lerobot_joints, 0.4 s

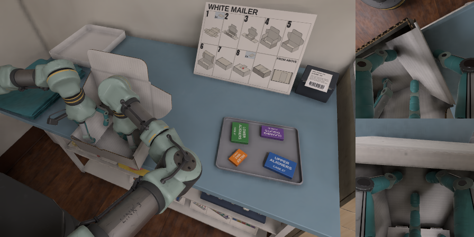R joints 67 18 -68 92 115 -131 -40, 510 -63 875, 2 0 -100, -91 42 -1, 44, tips 0 -32 145, 26 15 144, -24 15 144. L joints 78 24 -79 103 -140 120 129, 473 74 913, 0 -1 -100, -5 100 -1, 71, tips 0 43 147, 36 -22 147, -39 -23 147. Torso joints 356. Base. Camera 168 -425 1511, 58 30 -76, 40 -91 -6
{"right_j1.pos": 67.3, "right_j2.pos": 17.9, "right_j3.pos": -67.8, "right_j4.pos": 92.3, "right_j5.pos": 115.2, "right_j6.pos": -131.4, "right_j7.pos": -40.4, "right_grip.pos": 31, "right_thumb_x.pos": 0.0, "right_thumb_y.pos": -32.1, "right_thumb_z.pos": 144.9, "right_index_x.pos": 25.9, "right_index_y.pos": 15.1, "right_index_z.pos": 143.9, "right_middle_x.pos": -24.3, "right_middle_y.pos": 14.8, "right_middle_z.pos": 144.3, "left_j1.pos": 78.4, "left_j2.pos": 24.4, "left_j3.pos": -79.4, "left_j4.pos": 103.1, "left_j5.pos": -140.0, "left_j6.pos": 119.7, "left_j7.pos": 129.2, "left_grip.pos": 50, "left_thumb_x.pos": 0.0, "left_thumb_y.pos": 43.4, "left_thumb_z.pos": 147.0, "left_index_x.pos": 36.3, "left_index_y.pos": -21.6, "left_index_z.pos": 146.7, "left_middle_x.pos": -39.1, "left_middle_y.pos": -23.0, "left_middle_z.pos": 146.8, "t1.pos": 356.2, "forward.pos": 0.0, "left.pos": 0.0, "turn_left.pos": 0.0}

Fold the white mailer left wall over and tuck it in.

{"right_j1.pos": 65.7, "right_j2.pos": 17.9, "right_j3.pos": -67.4, "right_j4.pos": 91.5, "right_j5.pos": 114.1, "right_j6.pos": -131.0, "right_j7.pos": -41.6, "right_grip.pos": 38, "right_thumb_x.pos": 0.0, "right_thumb_y.pos": -35.3, "right_thumb_z.pos": 146.1, "right_index_x.pos": 30.1, "right_index_y.pos": 17.4, "right_index_z.pos": 146.2, "right_middle_x.pos": -29.6, "right_middle_y.pos": 17.3, "right_middle_z.pos": 146.5, "left_j1.pos": 76.5, "left_j2.pos": 26.8, "left_j3.pos": -80.7, "left_j4.pos": 103.7, "left_j5.pos": -140.9, "left_j6.pos": 118.2, "left_j7.pos": 128.3, "left_grip.pos": 33, "left_thumb_x.pos": 0.0, "left_thumb_y.pos": 42.3, "left_thumb_z.pos": 147.0, "left_index_x.pos": 20.3, "left_index_y.pos": -11.6, "left_index_z.pos": 146.9, "left_middle_x.pos": -22.2, "left_middle_y.pos": -13.0, "left_middle_z.pos": 147.0, "t1.pos": 355.7, "forward.pos": 0.0, "left.pos": 0.0, "turn_left.pos": 0.0}
